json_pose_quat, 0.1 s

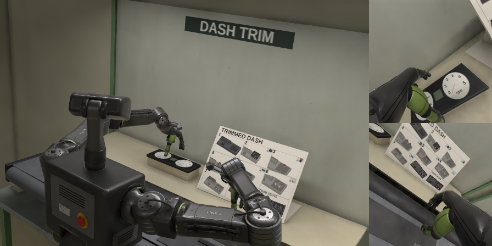R 437 -289 111, 0 0 -100, 100 0 0, 46, tips 15 16 124, 24 77 126, 7 77 125, -10 40 66, -21 39 59. L 719 236 88, 2 0 -100, -100 0 -2, 96, tips 15 12 123, 24 -106 124, 7 -106 126, -10 -40 66, -22 -39 59. Base. Camera -781 -904 887, 76 56 -33, 61 -79 8
{"right": {"position": [0.437, -0.289, 0.111], "rotation": [0.002, 0.707, 0.707, 0.000], "gripper": 0.046, "thumb": [0.015, 0.016, 0.124], "index": [0.024, 0.077, 0.126], "middle": [0.007, 0.077, 0.125], "ring": [-0.010, 0.040, 0.066], "little": [-0.021, 0.039, 0.059]}, "left": {"position": [0.719, 0.236, 0.088], "rotation": [0.005, -0.706, 0.708, -0.006], "gripper": 0.096, "thumb": [0.015, 0.012, 0.123], "index": [0.024, -0.106, 0.124], "middle": [0.007, -0.106, 0.126], "ring": [-0.010, -0.040, 0.066], "little": [-0.022, -0.039, 0.059]}, "base": [0.000, 0.000, 0.000]}

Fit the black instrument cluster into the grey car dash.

{"right": {"position": [0.440, -0.290, 0.109], "rotation": [0.000, 0.707, 0.707, 0.000], "middle": [0.007, 0.078, 0.125], "ring": [-0.010, 0.040, 0.065]}, "left": {"position": [0.722, 0.233, 0.085], "rotation": [0.005, -0.707, 0.708, -0.004], "little": [-0.021, -0.039, 0.060]}}
